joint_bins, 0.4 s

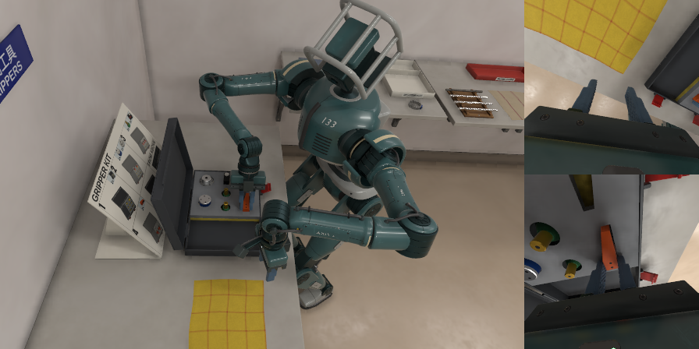R joints 88 20 -96 114 -105 67 32, 373 49 45, 15 31 -94, -91 41 -1, 21. L joints 120 61 -115 100 104 -89 26, 455 331 152, 0 0 -100, -18 -98 0, 50. Torso joints 310. Base. Camera 762 738 999, -38 -60 -71, -89 45 9

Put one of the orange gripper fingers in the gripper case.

128 128 128 128 128 128 128 76 128 128 128 128 128 128 128 115 128 128 128 128
